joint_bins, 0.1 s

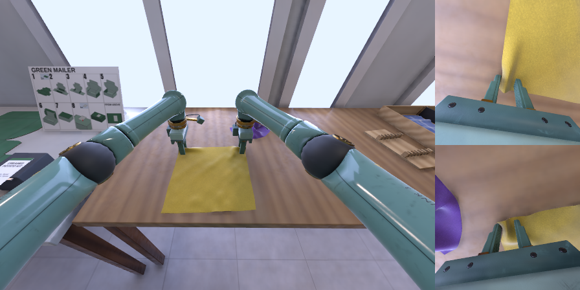R joints 93 2 -70 34 104 -112 -24, 683 -104 13, -2 0 -100, -100 -1 2, 29. L joints 90 10 -65 44 103 -117 -21, 677 147 13, -2 0 -100, -100 0 2, 30. Torso joints 190. Base. Head 0 42. Camera 218 0 448, 74 0 -67, 0 -100 0

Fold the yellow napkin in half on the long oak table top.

128 128 128 128 128 128 128 61 128 128 128 128 128 128 128 62 128 128 128 128 128 128
